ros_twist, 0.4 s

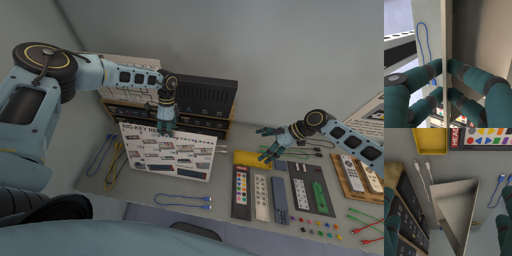R 516 -193 1032, -4 50 -87, -100 -8 0, 112, tips 19 -66 131, 19 66 131, -19 66 131, -19 -66 131. L 456 209 1069, -37 -3 -93, 93 5 -37, 0, tips 19 4 130, 19 -8 131, -19 -8 131, -19 5 130. Base. Head 14 54. Camera 126 18 1621, 56 14 -82, 25 -97 0

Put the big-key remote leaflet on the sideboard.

right_twist: {linear: {x: 0.000, y: 0.000, z: 0.000}, angular: {x: 0.00, y: 0.00, z: 0.00}}
right_gripper: {position: 0.112}
right_thumb: {thumb_x: 0.000, thumb_y: 0.000, thumb_z: 0.000}
right_index: {index_x: 0.000, index_y: 0.000, index_z: 0.000}
right_middle: {middle_x: 0.000, middle_y: 0.000, middle_z: 0.000}
right_ring: {ring_x: 0.000, ring_y: 0.000, ring_z: 0.000}
left_twist: {linear: {x: -0.009, y: -0.001, z: 0.065}, angular: {x: 0.00, y: 0.00, z: 0.00}}
left_gripper: {position: 0.000}
left_thumb: {thumb_x: 0.000, thumb_y: 0.000, thumb_z: 0.000}
left_index: {index_x: 0.000, index_y: 0.000, index_z: 0.000}
left_middle: {middle_x: 0.000, middle_y: 0.000, middle_z: 0.000}
left_ring: {ring_x: 0.000, ring_y: 0.000, ring_z: 0.000}
cmd_vel: {linear: {x: 0.000, y: 0.000}, angular: {z: 0.000}}
head: {pan: 0.00, tilt: 0.00}
